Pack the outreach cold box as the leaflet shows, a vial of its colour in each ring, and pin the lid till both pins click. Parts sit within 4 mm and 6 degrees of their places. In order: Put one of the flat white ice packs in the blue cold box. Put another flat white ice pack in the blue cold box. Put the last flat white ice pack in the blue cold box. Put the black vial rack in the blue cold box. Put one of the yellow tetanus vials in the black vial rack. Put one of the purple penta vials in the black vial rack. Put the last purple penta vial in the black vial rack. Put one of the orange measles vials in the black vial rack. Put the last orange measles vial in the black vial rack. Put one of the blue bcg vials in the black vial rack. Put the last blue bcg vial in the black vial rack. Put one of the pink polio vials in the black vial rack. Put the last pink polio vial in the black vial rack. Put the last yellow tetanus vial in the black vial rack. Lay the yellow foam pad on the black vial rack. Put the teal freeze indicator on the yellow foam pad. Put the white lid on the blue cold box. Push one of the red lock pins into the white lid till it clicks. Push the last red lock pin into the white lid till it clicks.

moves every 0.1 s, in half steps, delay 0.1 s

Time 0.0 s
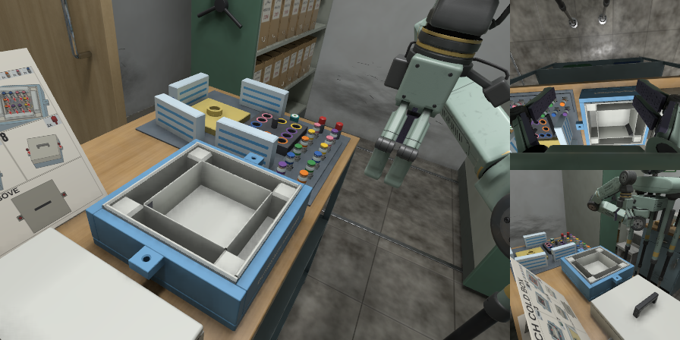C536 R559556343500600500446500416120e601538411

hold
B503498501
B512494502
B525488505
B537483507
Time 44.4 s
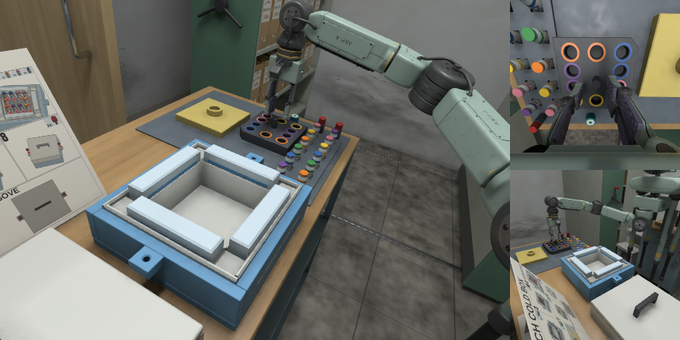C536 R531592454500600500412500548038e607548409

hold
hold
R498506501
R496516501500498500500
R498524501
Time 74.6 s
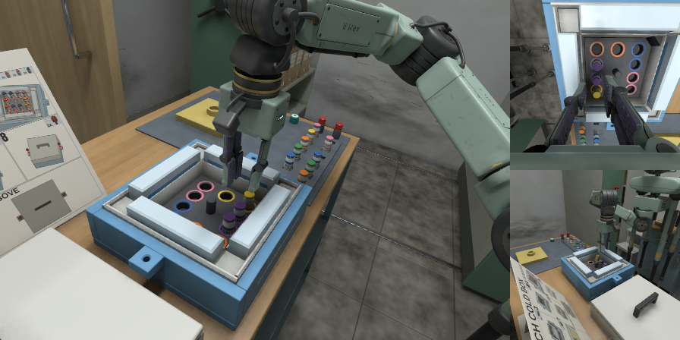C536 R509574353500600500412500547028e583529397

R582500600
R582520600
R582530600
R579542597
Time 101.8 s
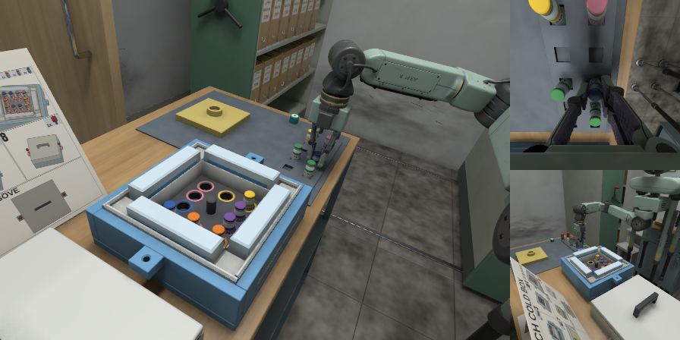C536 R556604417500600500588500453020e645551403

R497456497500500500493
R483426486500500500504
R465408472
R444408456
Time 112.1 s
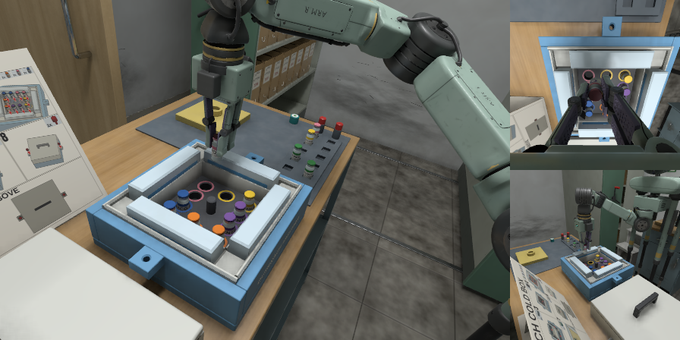C536 R492575372501600500588499452020e577529395

R475564480
R492548493
R500530500
R502518501
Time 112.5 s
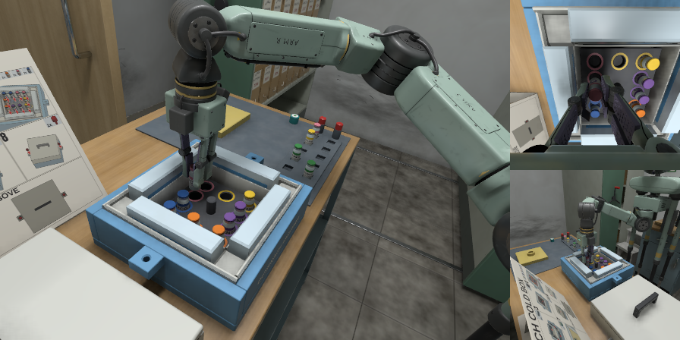C536 R485589366500600500588500452020e571535394

hold
hold
hold
R501502502
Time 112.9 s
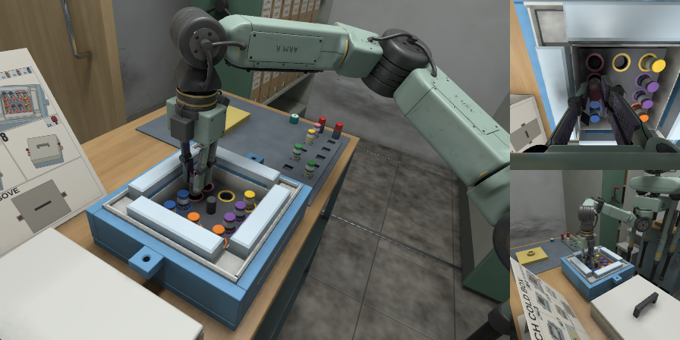C536 R485590366500600500588500452020e571536394

R501506502
R499514502
R499522502
R500526500
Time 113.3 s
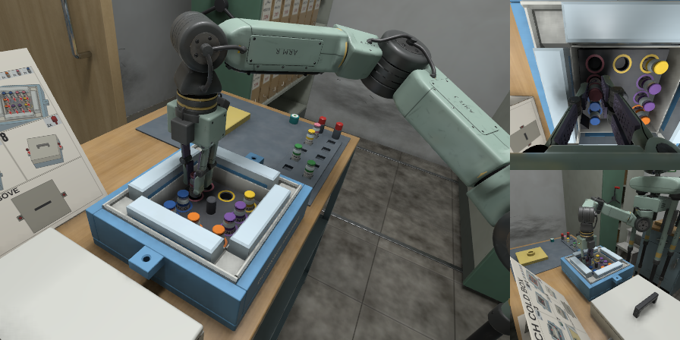C536 R485592366500600500588500452020e571536395

R500524500
R500518500
R500510500500500500515
R500504500500500500508
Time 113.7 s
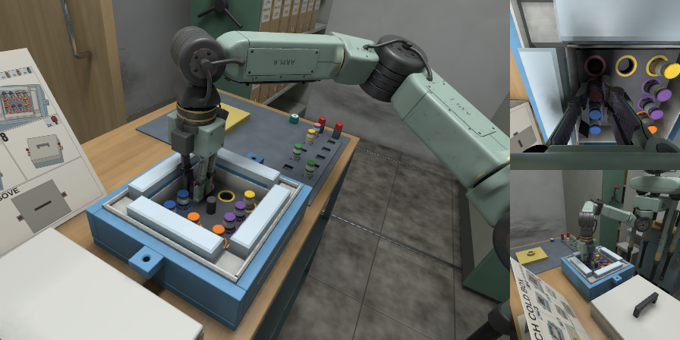C536 R485597366500600500588500452021e571538396

hold
hold
hold
R498500501
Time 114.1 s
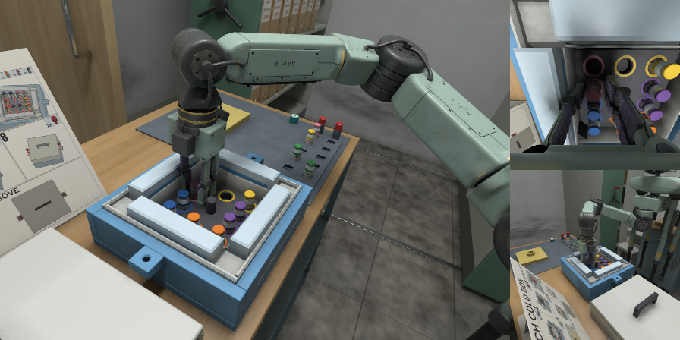C536 R486597366501600500588500452034e571539396

hold
hold
hold
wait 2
R500478500
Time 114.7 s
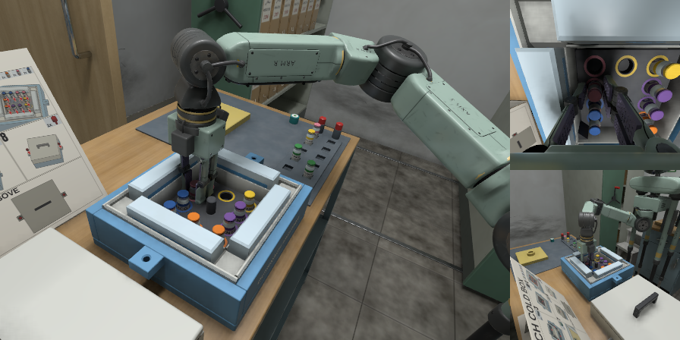C536 R486597366500600500588500452028e571539396

R499452502
R505420506
R516404517
R538418547
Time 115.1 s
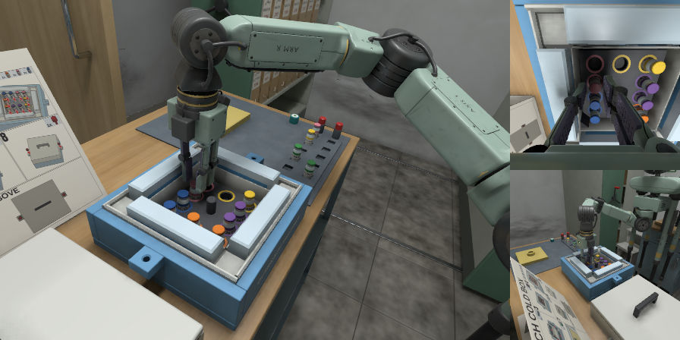C536 R486588367500600500588500453028e571534394

R561450575500500500510e570486525
R576484594e585502536
R581506598e589512538
R581514598e588516533
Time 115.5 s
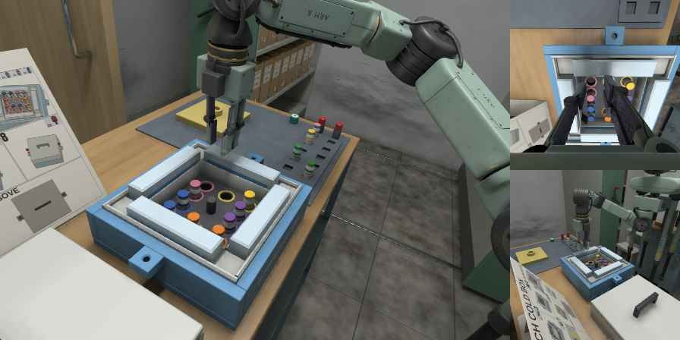C536 R497575380500600500588500452032e585530398

R579516597
R578518595
R579520597
R577518597
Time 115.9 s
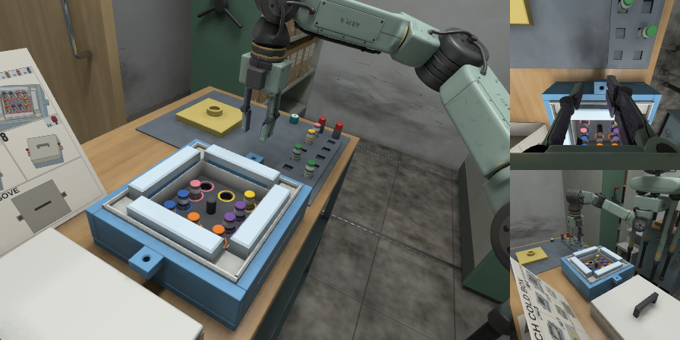C536 R517579404500600500588500452038e608534405

R577518597
R579518597
R581518598
R579518597
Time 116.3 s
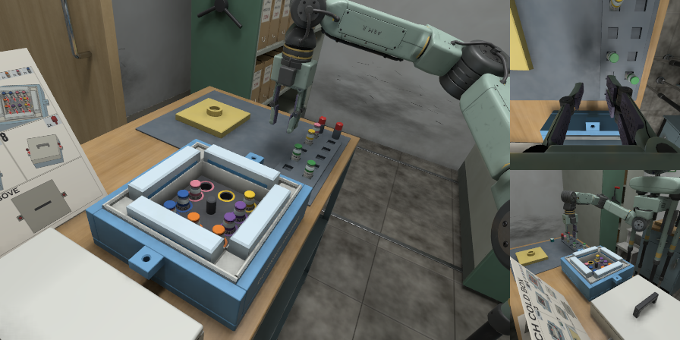C536 R532583422500600500588500452038e620537406

R578518595e546526501
R579520597e540524500
R574520592e532518499
R565522581
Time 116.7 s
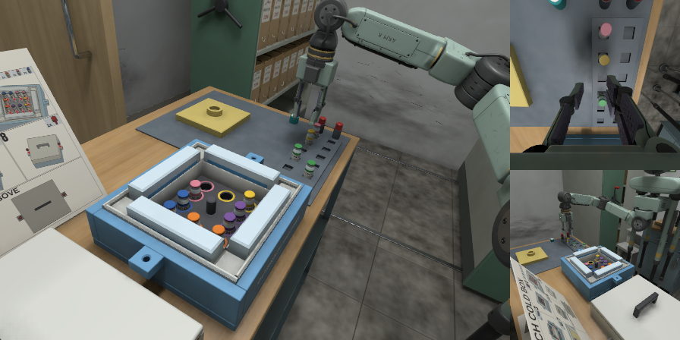C536 R549587443500600500588500453038e630542406

R553526566
R535528544
R518526522
R508520509
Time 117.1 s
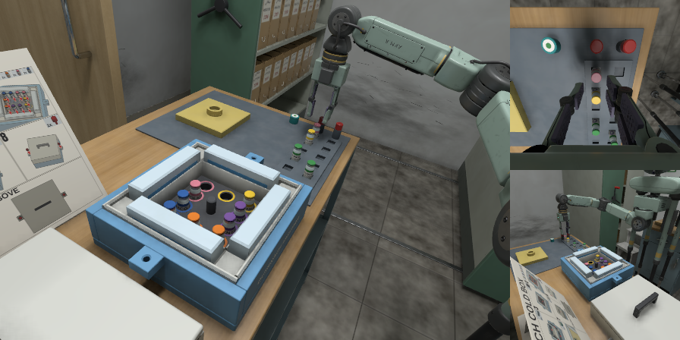C536 R561592457500600499588500452038e634546406

R501512502
hold
hold
hold
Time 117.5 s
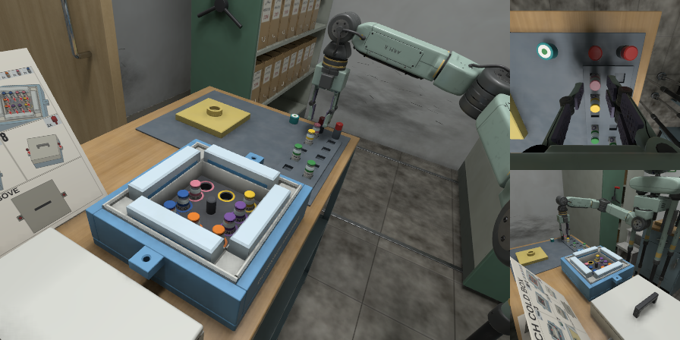C536 R562595458500600500588500452038e635547406

R500508500500498500500
R500516500
R500524500
R500528500
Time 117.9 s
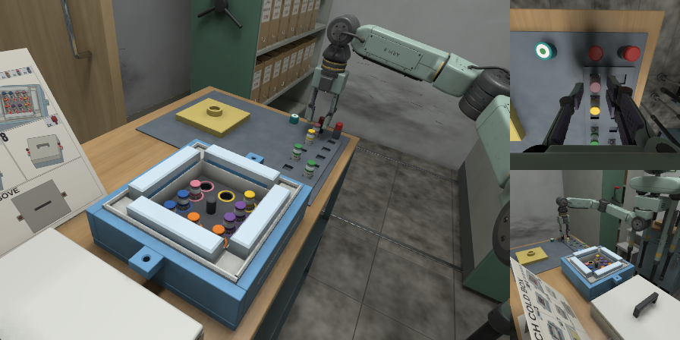C536 R562597458500600500588500453038e635548406

R501530498
R501528498500500500476
R500518500
R500508500
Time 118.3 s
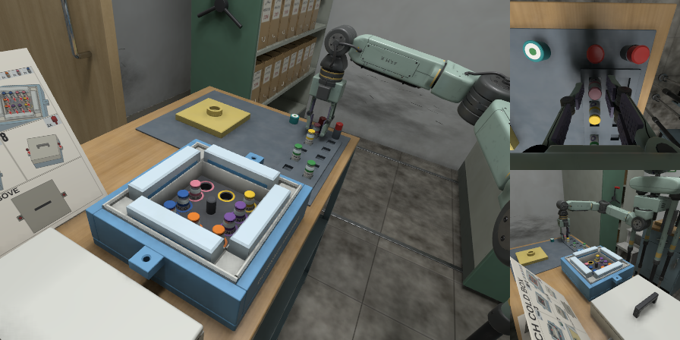C536 R562603458500600500588500453034e636551406

hold
hold
hold
R500482500
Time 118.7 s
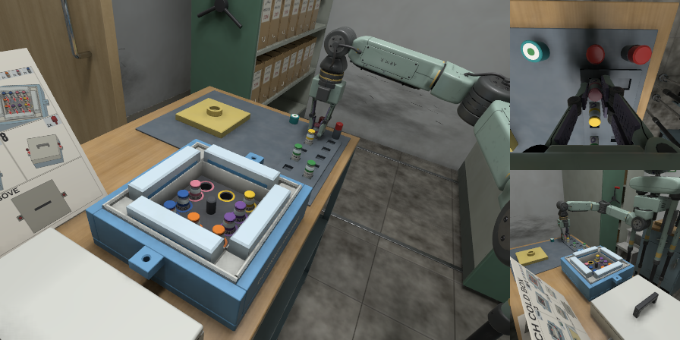C536 R562604458500600500588500453020e636551406

R499460498500500500493
R489430488500500500504
R477414474
R455420449
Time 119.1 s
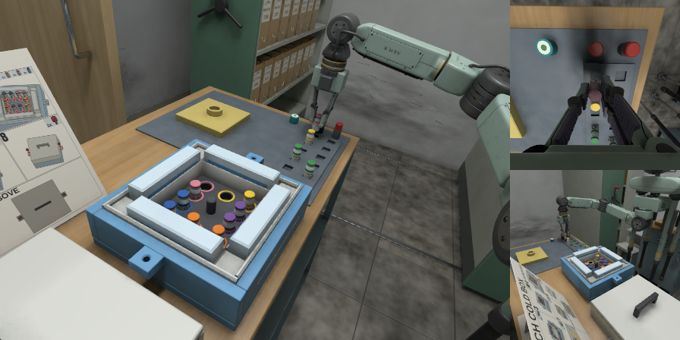C536 R561593456500600500588500453020e635547406

R434438423
R422460407
R422474405
R422482407e455490503
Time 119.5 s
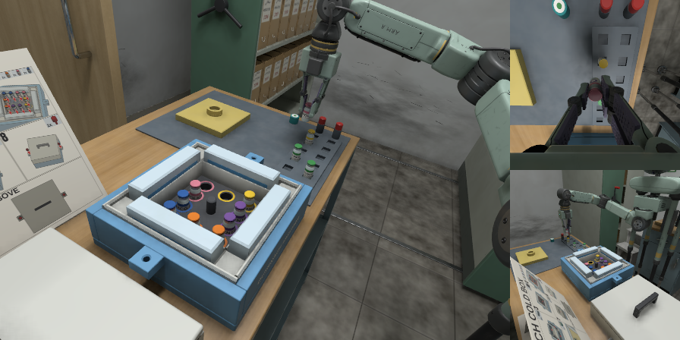C536 R546581439501600501588500453020e629539405

R418482406
R417482403
R417482403
R419484404
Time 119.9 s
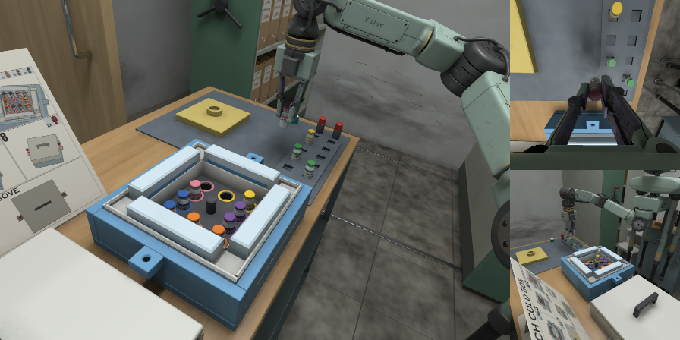C536 R529577420501600500588500453020e618535405

R419484404
R420484406
R420484406
R420486406
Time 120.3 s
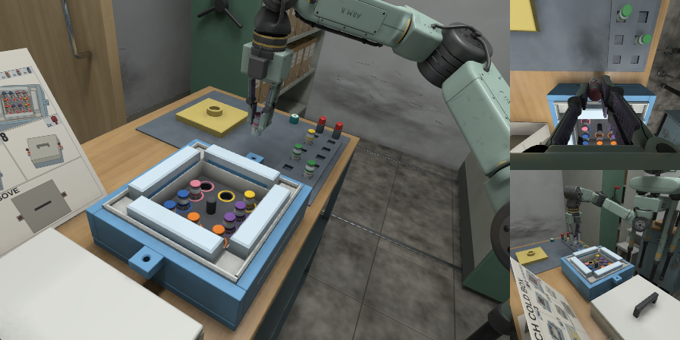C536 R511574399501600500588499453020e602531403

R422492407e416494474
R425512410
R430538416
R454562446
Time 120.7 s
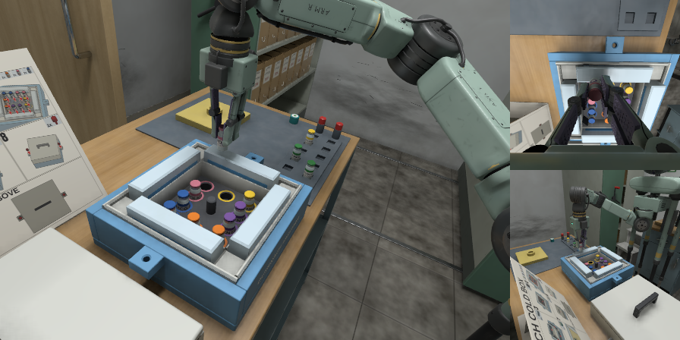C536 R494574379501600500588499453020e583529397

R477574474
R494564494
R501544498
R502524501
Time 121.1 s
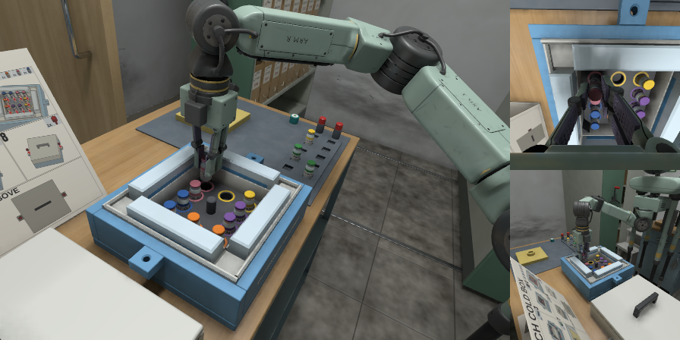C536 R489589374500600500588500453020e576535397

R501514502
hold
hold
hold
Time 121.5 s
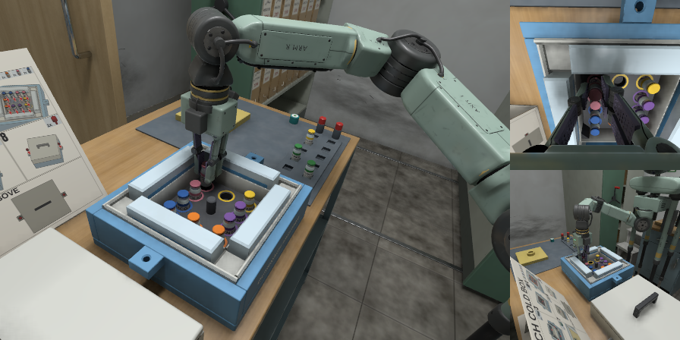C536 R489591374500600500588500453020e576536397

R500502500
R502504501
R502512501
R500520500
R500526500
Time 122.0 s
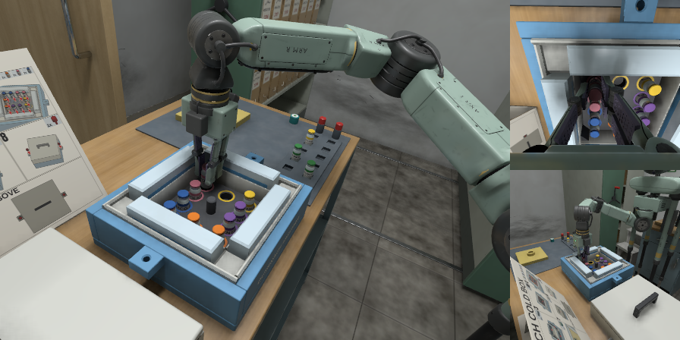C536 R490593374500600500588500453020e577536398

R500526500
R500518500
R500508500500500500515
R500502500500500500508
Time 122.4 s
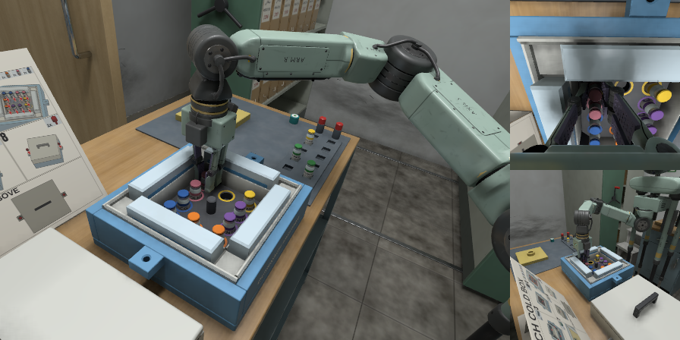C536 R490597374500600500588500453020e577538398

hold
hold
hold
hold
R500476500
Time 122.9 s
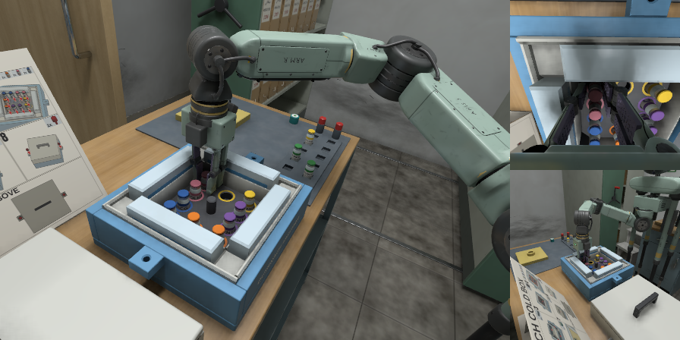C536 R490597374500600500588500453028e577539398

R502446501
R507412504
R516394517e516460490
R542412548
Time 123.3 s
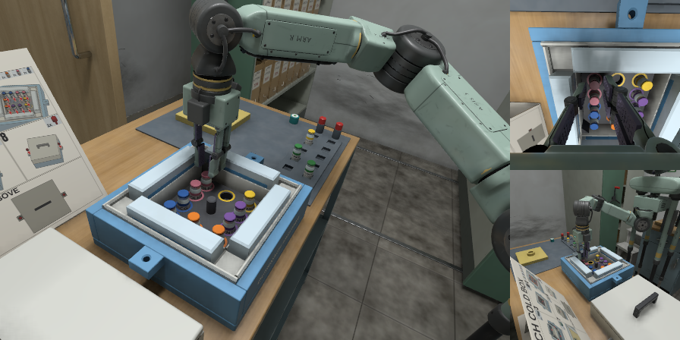C536 R491584375500600500588500453028e577534397

R568448577500500500510
R583484597
R589504600
R589518600
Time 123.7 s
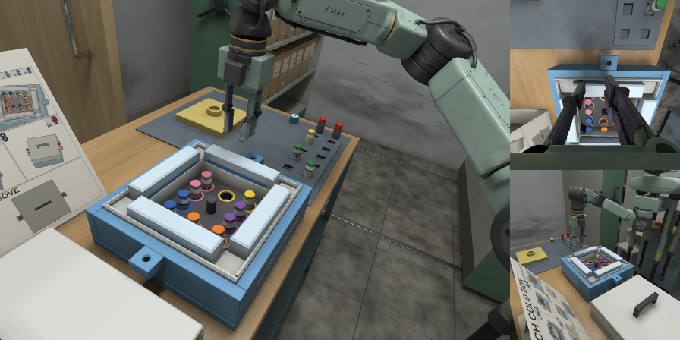C536 R508574394499600500588501453038e597530402

R587520598
R590522601e585526518
R589520598e580528512
R590520596
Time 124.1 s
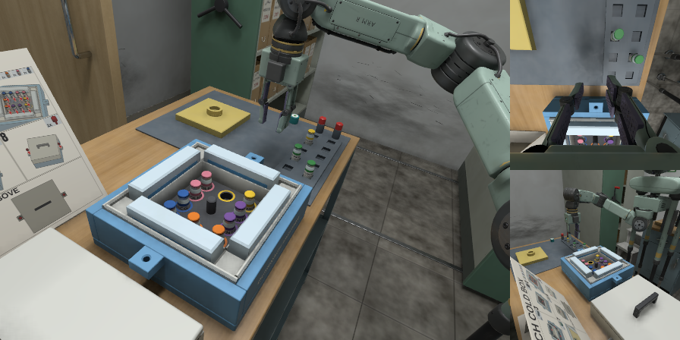C536 R525578412499600500588500453038e611534405

R592520597
R590522596
R583526592
R576536586
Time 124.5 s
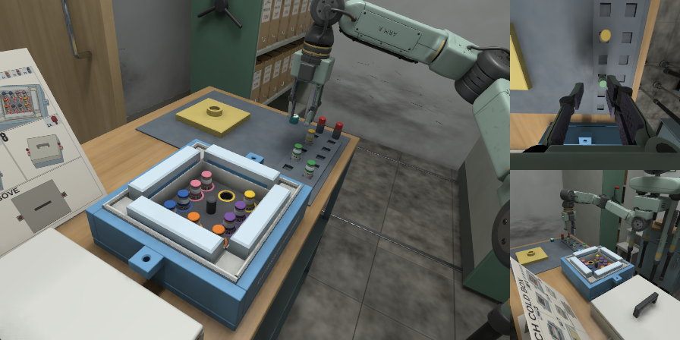C536 R544583433499600500588500453038e627539405

R562544571
R538546547
R520544525
R506528508
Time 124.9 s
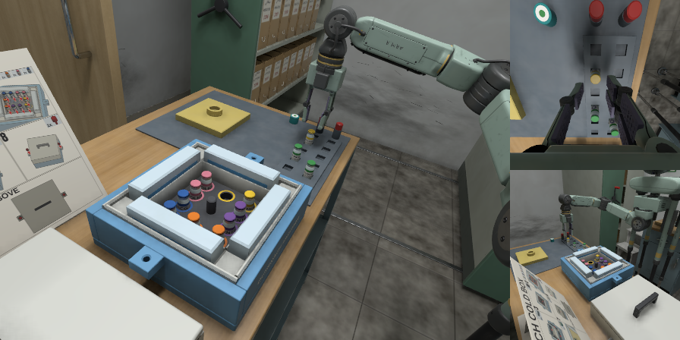C536 R556592446500600499588500453038e635544405

R502516501
hold
R500502500
hold
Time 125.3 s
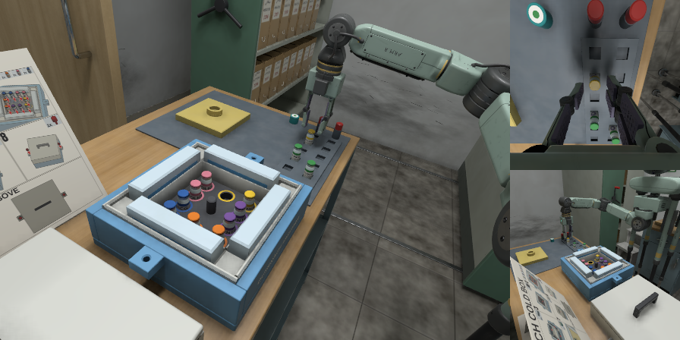C536 R556595446500600500588500453038e636546405

hold
R500508500500502500500
R500516500
R500524500
R500526500
R500528500
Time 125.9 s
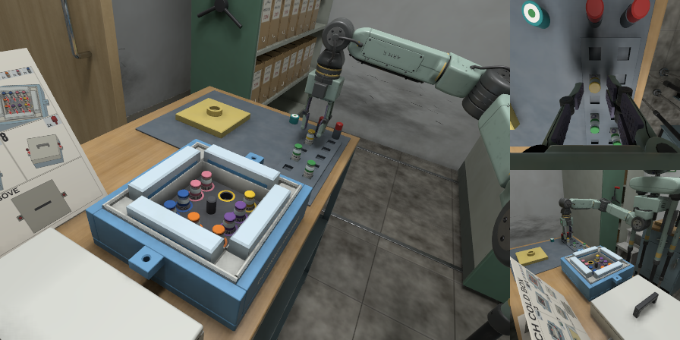C536 R556598446500600500588500452038e636547405

R500528500500500500477
R500520500
hold
R500500500
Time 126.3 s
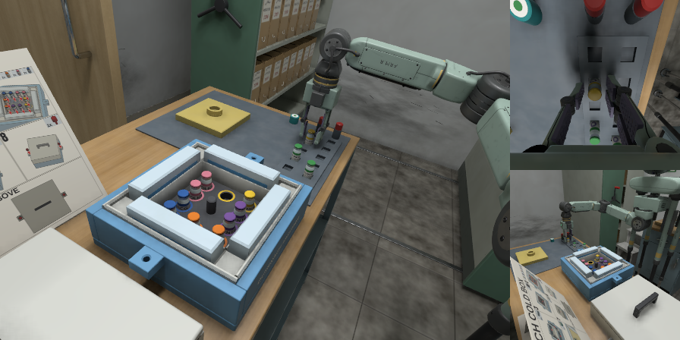C536 R556604446500600500588500452034e637550406

hold
hold
hold
R500500500500500500493
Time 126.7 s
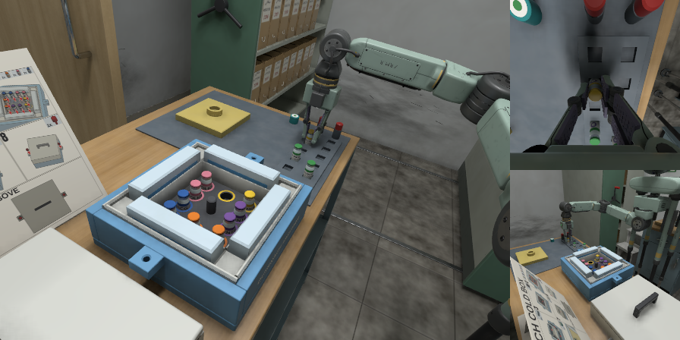C536 R556604446500600500588500452020e637550406

hold
hold
R500478500
R495456494
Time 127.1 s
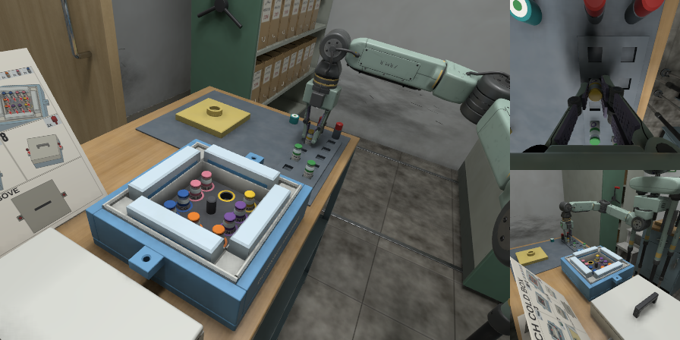C536 R556603446500600500588500452020e637549406

R478432470e484474499
R459426442e475466499
R440434415
R430450399
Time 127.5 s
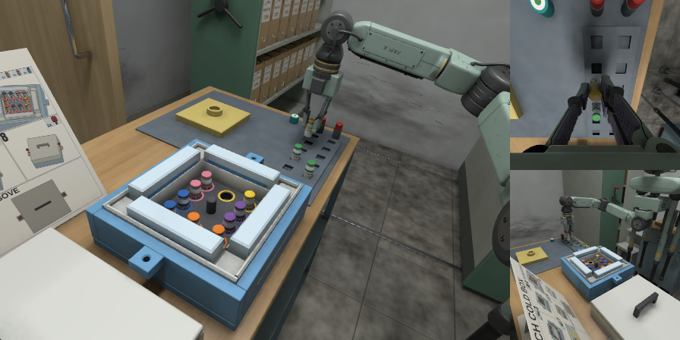C536 R552591440500600500588500452020e634544405

R428462394
R428464394
R426468392
R425468391
